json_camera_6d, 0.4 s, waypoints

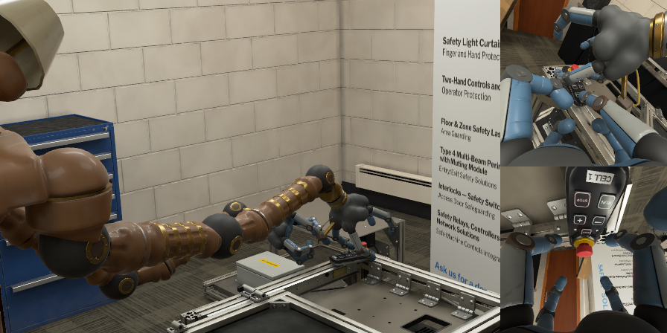R 361 214 2075, 59 64 50, 13 -68 72, 114, tips 0 -67 179, 67 0 179, 0 67 179, -67 0 179. L 221 223 2058, 94 27 -21, 15 -87 -47, 14, tips 0 0 178, 35 0 132, 0 -34 132, -34 0 132. Camera 1553, -5 -97 -23
{"right": {"position": [0.361, 0.214, 2.075], "rotation": [-0.795, 0.361, 0.487, 0.130, -0.682, 0.719], "gripper": 0.114, "thumb": [0.000, -0.067, 0.179], "index": [0.067, 0.000, 0.179], "middle": [0.000, 0.067, 0.179], "ring": [-0.067, 0.000, 0.179]}, "left": {"position": [0.221, 0.223, 2.058], "rotation": [0.310, -0.413, 0.856, 0.145, -0.869, -0.472], "gripper": 0.014, "thumb": [0.000, 0.000, 0.178], "index": [0.035, 0.000, 0.132], "middle": [0.000, -0.034, 0.132], "ring": [-0.034, 0.000, 0.132]}}

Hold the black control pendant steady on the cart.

{"right": {"position": [0.360, 0.223, 2.076], "rotation": [-0.796, 0.361, 0.486, 0.129, -0.683, 0.719], "gripper": 0.114, "thumb": [0.000, -0.067, 0.179], "index": [0.067, 0.000, 0.179], "middle": [0.000, 0.066, 0.179], "ring": [-0.066, 0.000, 0.179]}, "left": {"position": [0.224, 0.229, 2.059], "rotation": [0.307, -0.414, 0.857, 0.146, -0.869, -0.472], "gripper": 0.015, "thumb": [0.000, -0.001, 0.178], "index": [0.034, 0.000, 0.132], "middle": [0.000, -0.034, 0.133], "ring": [-0.034, 0.000, 0.132]}}
